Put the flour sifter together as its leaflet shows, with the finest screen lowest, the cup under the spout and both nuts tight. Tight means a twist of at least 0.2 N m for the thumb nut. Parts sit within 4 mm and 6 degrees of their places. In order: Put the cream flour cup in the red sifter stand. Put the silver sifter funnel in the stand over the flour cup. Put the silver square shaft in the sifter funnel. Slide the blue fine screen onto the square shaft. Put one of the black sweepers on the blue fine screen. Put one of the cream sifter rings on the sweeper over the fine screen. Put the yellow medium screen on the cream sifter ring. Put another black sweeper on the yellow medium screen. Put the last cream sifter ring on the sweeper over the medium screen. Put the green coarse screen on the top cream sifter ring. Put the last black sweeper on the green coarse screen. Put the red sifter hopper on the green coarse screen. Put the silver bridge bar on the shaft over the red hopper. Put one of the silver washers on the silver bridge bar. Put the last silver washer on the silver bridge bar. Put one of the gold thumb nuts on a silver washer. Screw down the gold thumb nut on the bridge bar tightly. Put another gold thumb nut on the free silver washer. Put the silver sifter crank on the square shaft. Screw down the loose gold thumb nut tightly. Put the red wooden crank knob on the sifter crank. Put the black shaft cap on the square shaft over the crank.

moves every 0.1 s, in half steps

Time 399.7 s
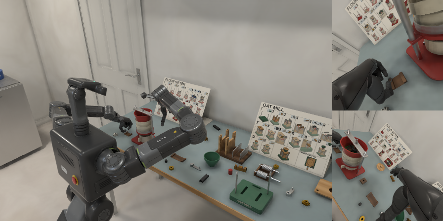C527 R490683573499600500535500594096t513473614i521622614m504622615r487623611l471619591e519643479 L417747653502600502433503426005t517468606i518438608m507456574r490459566l479461559e328676607

L500504498497500504500
L500506498
L500506498
L498506498
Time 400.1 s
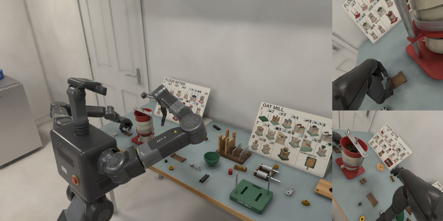C527 R491683573499600500535500594096t513473614i521622614m504622615r487623611l471619591e519643479 L417749653500600501433501426005t517468606i518438608m507456574r490459566l479461559e329676608

L498504498
L500502498
L503500496
hold
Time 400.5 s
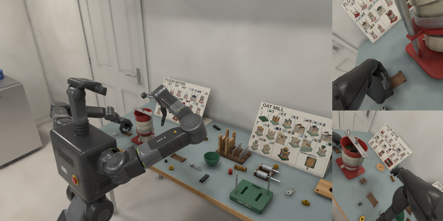C527 R490683573499600500535500594096t513473614i521622614m504622615r487623611l471619591e519643479 L417750653501600501433501426005t517468606i518438608m507456574r490459566l479461559e330677608

hold
L500500498
Lt501501501
hold
hold
L500498498
Lt500501502
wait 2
L498498498t500495500i500505500
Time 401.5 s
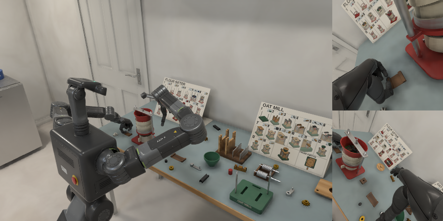C527 R490683573499600500535500594096t513473614i521622614m504622615r487623611l471619591e519643479 L417750653501600501433501426005t517468607i518438608m507456574r490459566l479461559e330677608

hold
hold
Li500505500
Li500505500
